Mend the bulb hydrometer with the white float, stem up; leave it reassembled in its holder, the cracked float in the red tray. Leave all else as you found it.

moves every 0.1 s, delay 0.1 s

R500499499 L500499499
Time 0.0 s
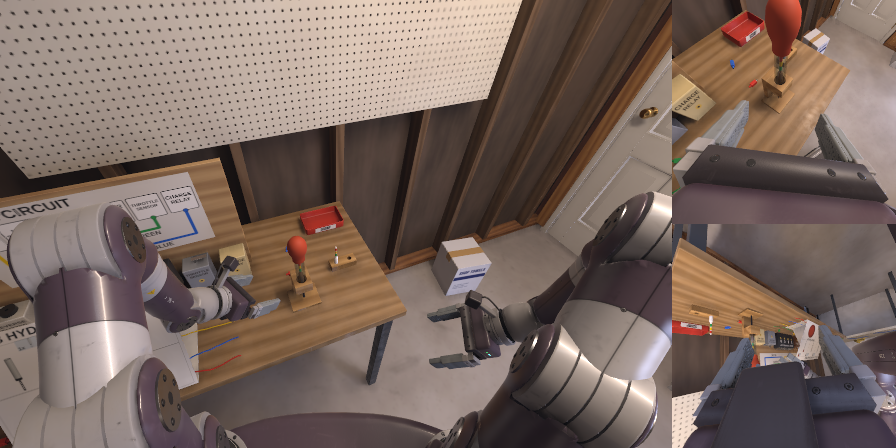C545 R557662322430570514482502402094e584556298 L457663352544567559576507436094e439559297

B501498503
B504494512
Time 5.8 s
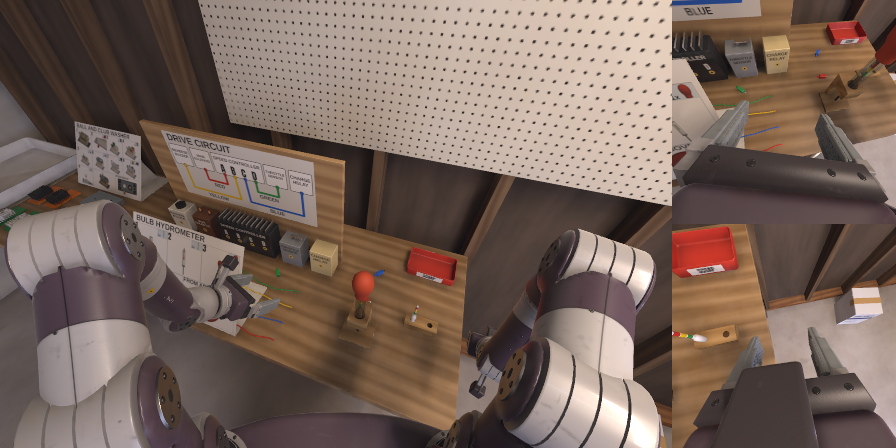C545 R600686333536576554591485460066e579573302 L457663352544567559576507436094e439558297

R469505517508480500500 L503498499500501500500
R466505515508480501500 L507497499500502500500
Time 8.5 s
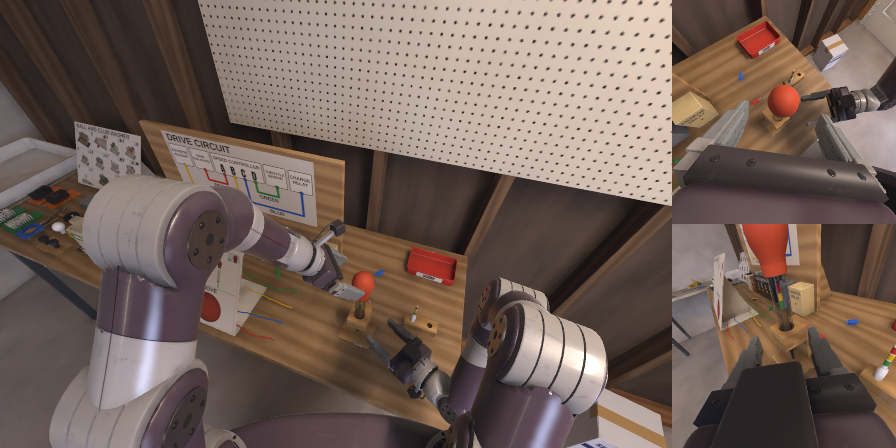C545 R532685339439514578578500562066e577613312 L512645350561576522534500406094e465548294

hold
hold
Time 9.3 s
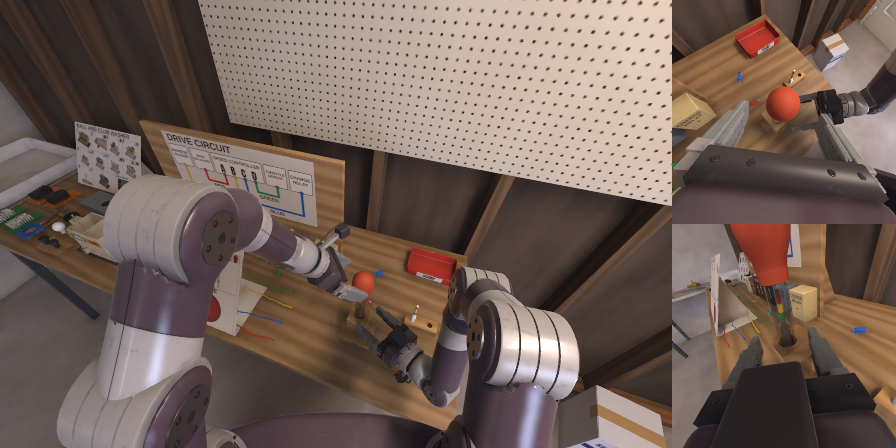C545 R524685349438514577578500562066e565611318 L515649351561576522534500406094e467549297

R482500523 L521525506
R485501518 L518520505501500500500
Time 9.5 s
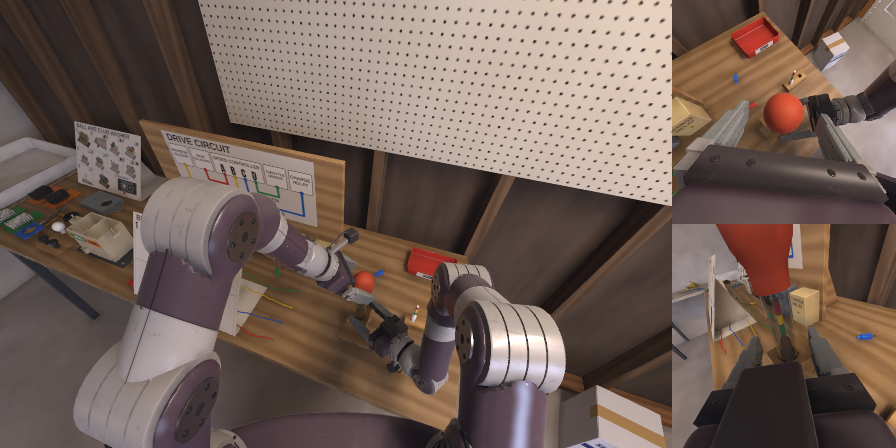C545 R519685355438514578578500562066e558610320 L520655353561577521533499406094e470553301

R489501512 L512514502
R493500507 L507508501
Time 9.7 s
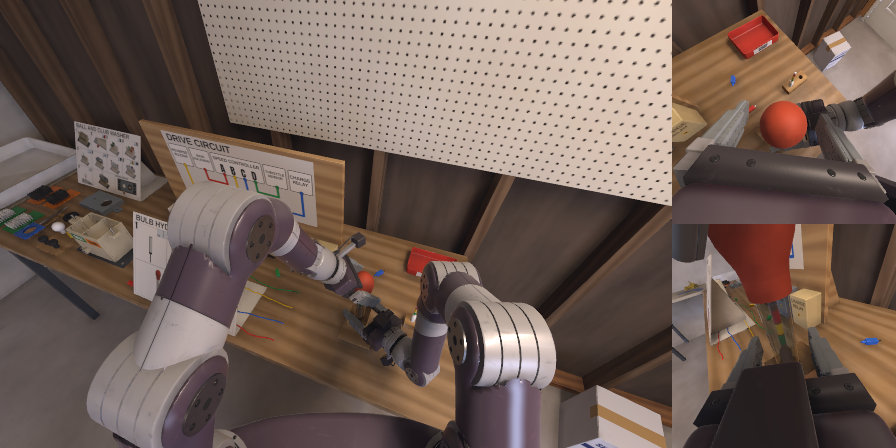C545 R517685358438514578578500562066e553610321 L523659353561577521533500406094e473557304

R496500503 L503504500
hold
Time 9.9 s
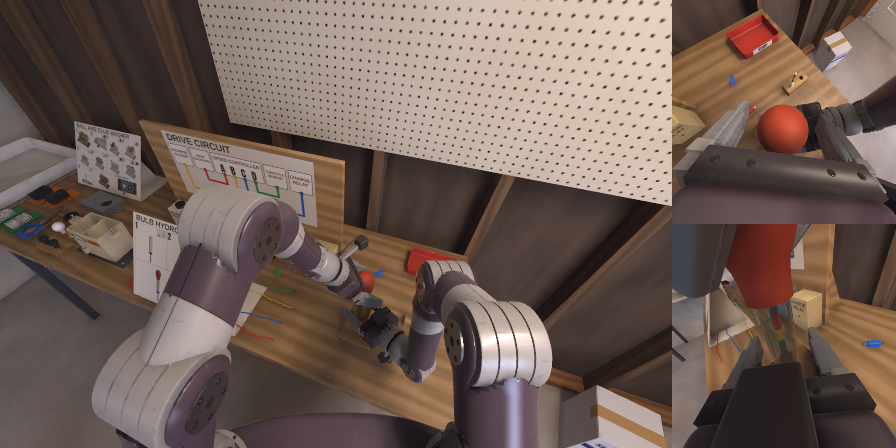C545 R515686360438514578578500562066e551610322 L525661354561576521533500406094e475559306

hold
R500499499500500499460 L500498499500500500460
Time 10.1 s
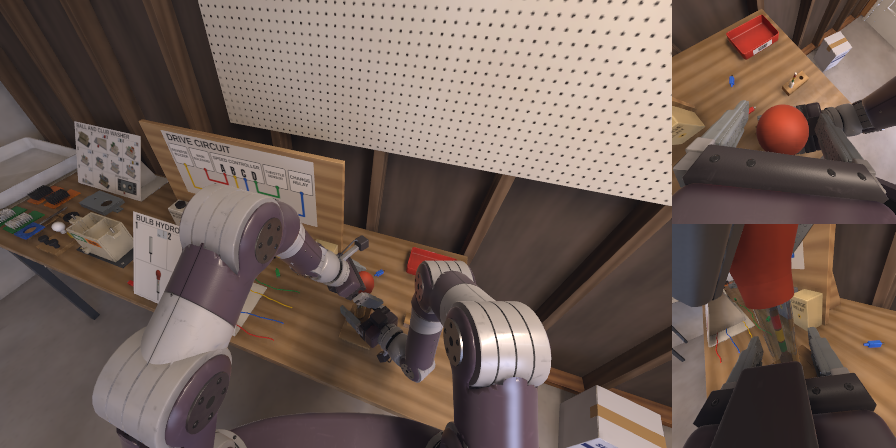C545 R515686361439514578578500562066e551610322 L525661354561576522533500406094e475559306

R500499499500500499460 L500499499500500500460
R500499499500500500460 L500499499500500500460
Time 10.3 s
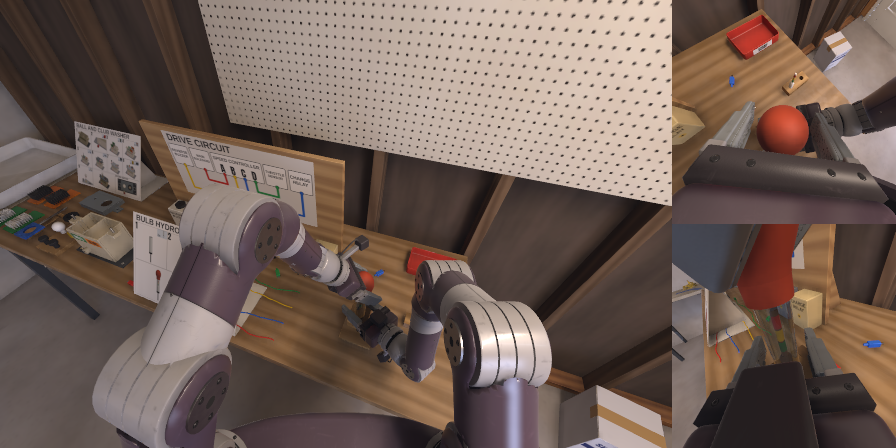C545 R515686361439514578578500562042e551610322 L525661354561576521533500406064e475559306

R500499499500500500467 L500499499500500500460
L499499499500500500490
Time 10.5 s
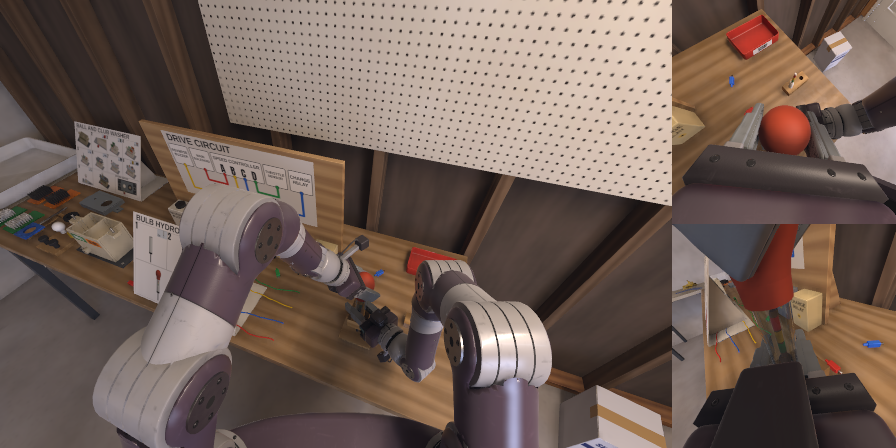C545 R515686361439514578578500562033e551610322 L525661354561577521533500406056e475559306

L499499499500500500490
L499499499500500500490
hold
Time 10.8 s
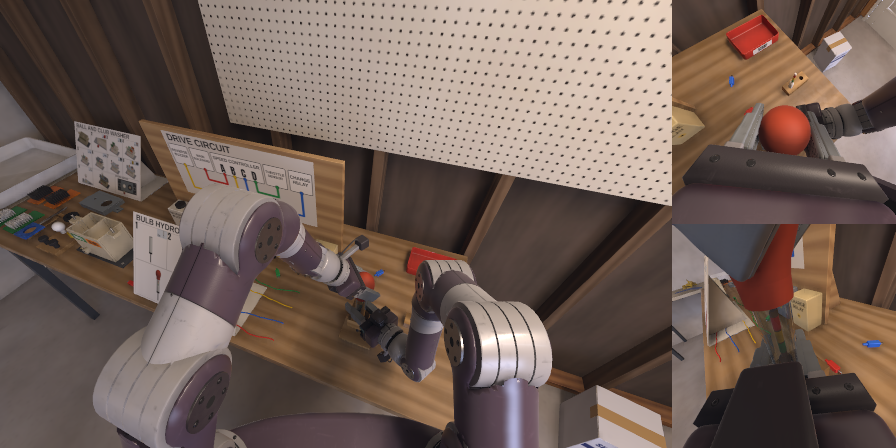C545 R515686361439514578578500562033e551610322 L525661354561576521533500406055e475559306

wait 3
L499496499
L499493499
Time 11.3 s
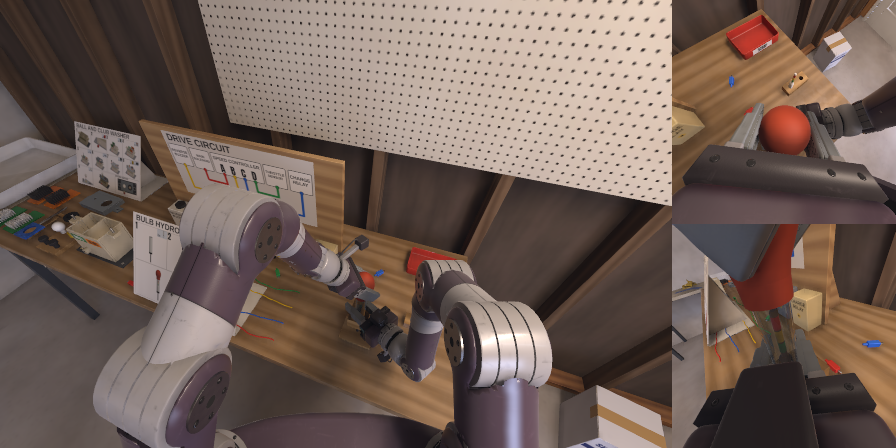C545 R515686361439514578578500562033e551610322 L525661354561576521533500406055e475559306

L499487499
L498483499
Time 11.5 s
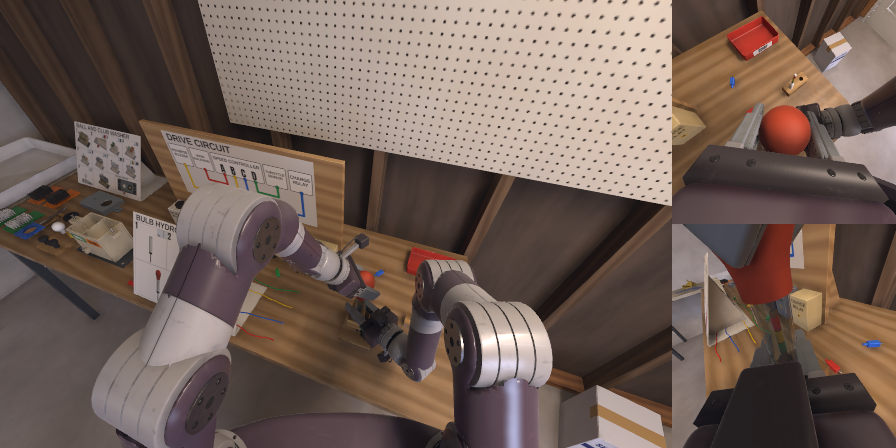C545 R515686361439514578578500562033e551610321 L525659354561576521533500406055e475559305

L493479499
L485476500
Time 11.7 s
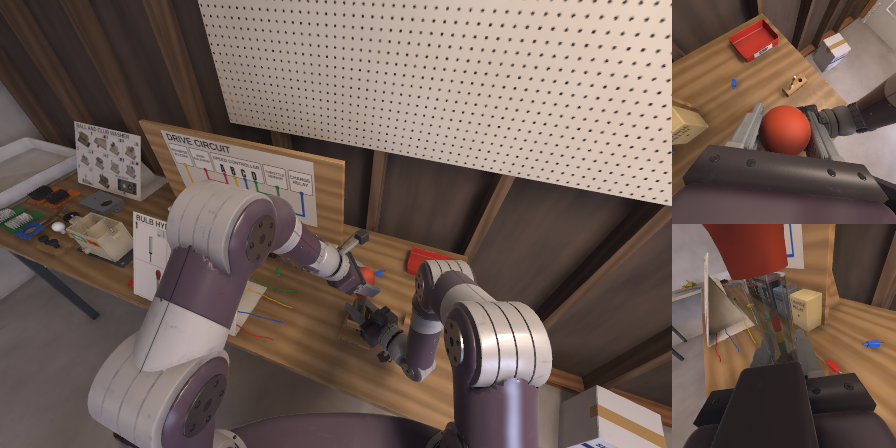C545 R515686361439514578578500562033e551610322 L525656354561576521533500406055e474556304

L472482501
L460490503500500500500
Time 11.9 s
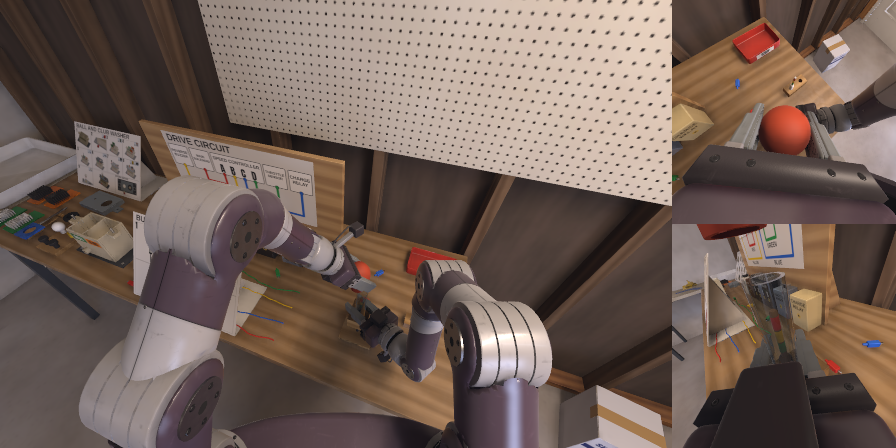C545 R515686361439514578578500562033e551610322 L520650355561576522533500406055e471553301

L454496504
L454499504
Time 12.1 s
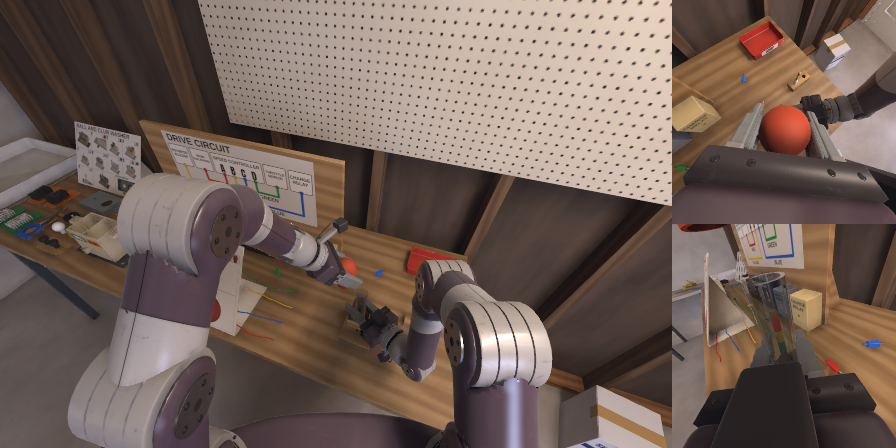C545 R515686361439514578578500562033e551610322 L511649356561576522533500406055e467551300

L463500503
L474500501
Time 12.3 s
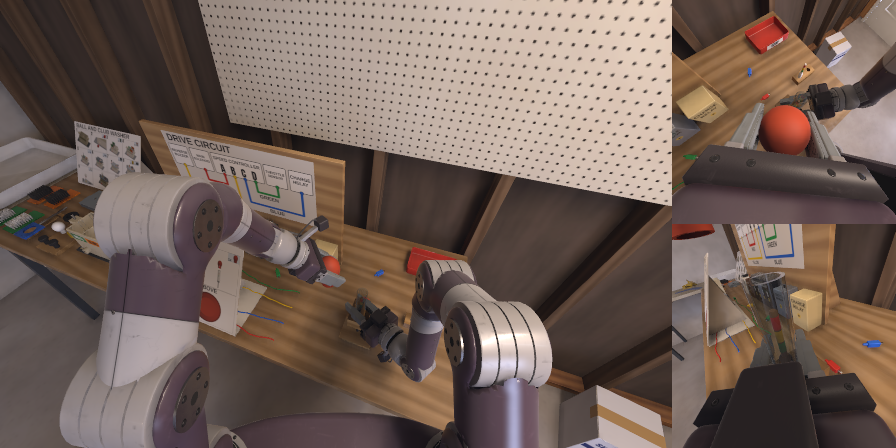C545 R515686361439514578578500562033e551610322 L502648357561576522533500406055e462551300

L486499500
hold
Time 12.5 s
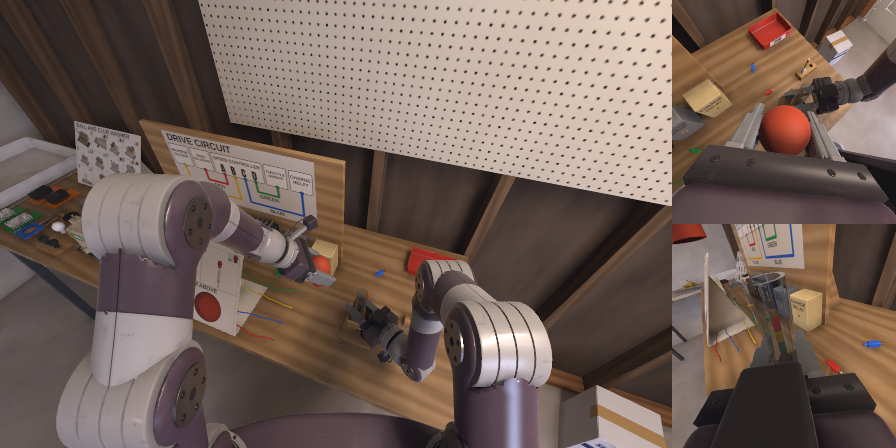C545 R515686361439514578578500562033e551610322 L497649357561576521533500406055e459551301

hold
hold
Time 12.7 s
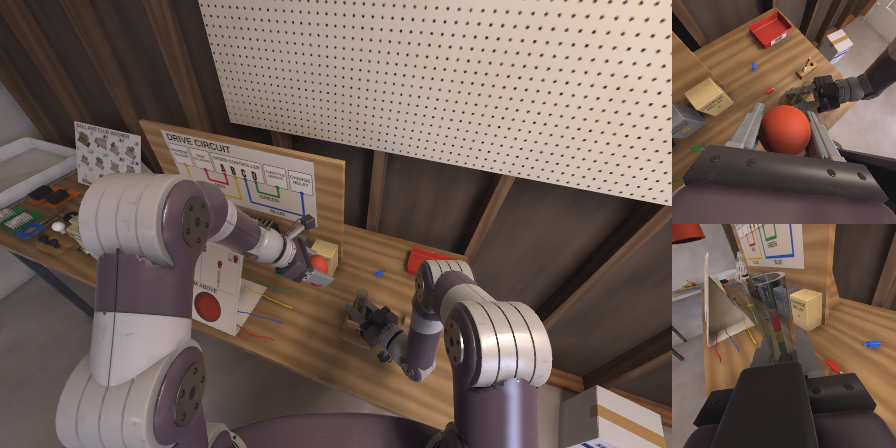C545 R515686361439514578578500562033e551610322 L496648357561576521533500406055e458551301

hold
hold
R500492499
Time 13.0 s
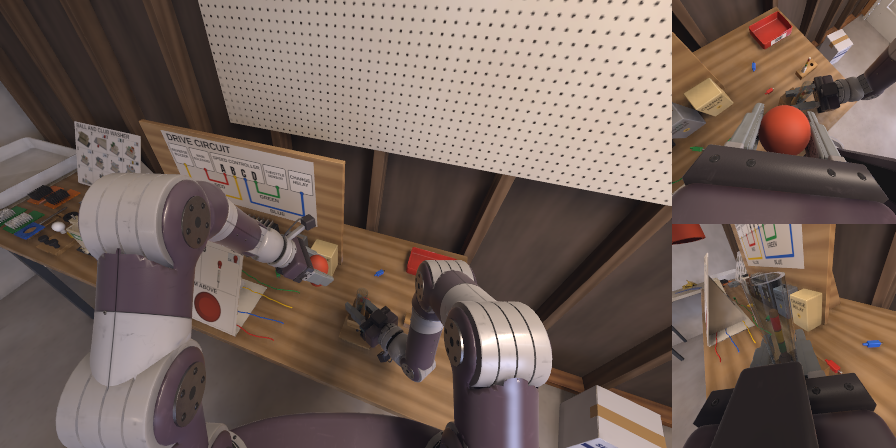C545 R515686361439514578578500562033e551610322 L496649357561576521533500406055e458551301

R500482499
R500468499
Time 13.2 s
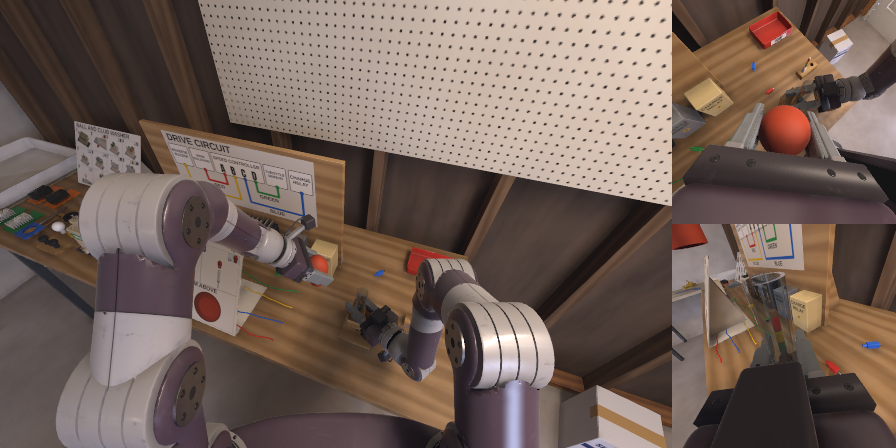C545 R515684361439514578579500562033e551609321 L496649357561576521533500406055e458551300

R499456500
R499448500
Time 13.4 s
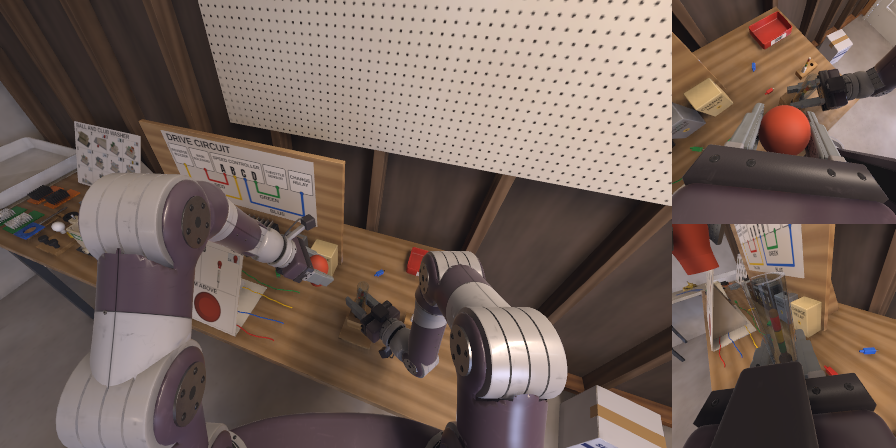C545 R515676360439515578579500562033e551602320 L496649357561576521533500406055e458551300

R499447500
R500456500
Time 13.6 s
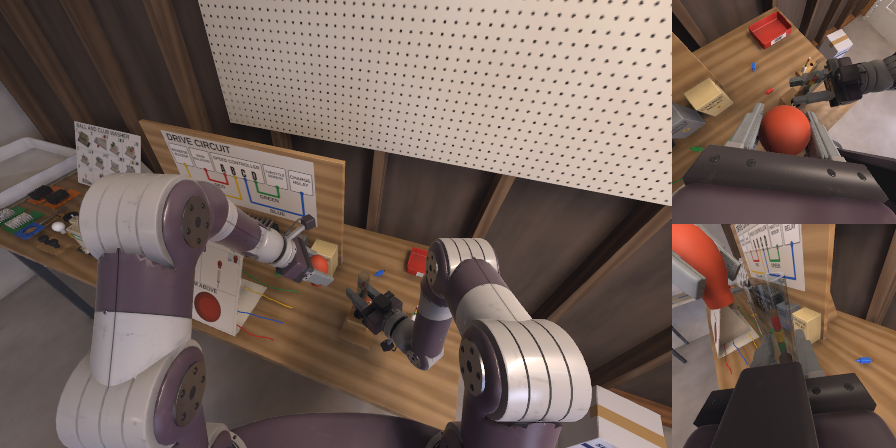C545 R515665360439515578579500562033e551591317 L496649357561576521533500406055e458551301

R500468500
R500482500
